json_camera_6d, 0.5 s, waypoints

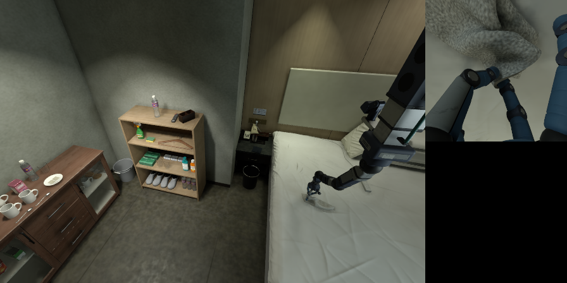R 927 493 1817, 0 81 59, -74 -40 54, 0, tips 0 -5 147, 94 0 143, -1 9 151, -95 0 142. Base. Camera 1529, 0 -80 -60
{"arm": {"position": [0.927, 0.493, 1.817], "rotation": [-0.676, 0.435, -0.595, -0.737, -0.400, 0.545], "gripper": 0.000, "thumb": [0.000, -0.005, 0.147], "index": [0.094, 0.000, 0.143], "middle": [-0.001, 0.009, 0.151], "ring": [-0.095, 0.000, 0.142]}, "base": [0.000, 0.000, 0.000]}

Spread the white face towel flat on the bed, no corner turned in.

{"arm": {"position": [0.928, 0.491, 1.818], "rotation": [-0.685, 0.431, -0.588, -0.729, -0.405, 0.552], "gripper": 0.000, "thumb": [0.000, 0.025, 0.125], "index": [0.090, 0.000, 0.145], "middle": [0.000, -0.038, 0.112], "ring": [-0.089, 0.000, 0.145]}, "base": [0.096, -0.018, 0.000]}
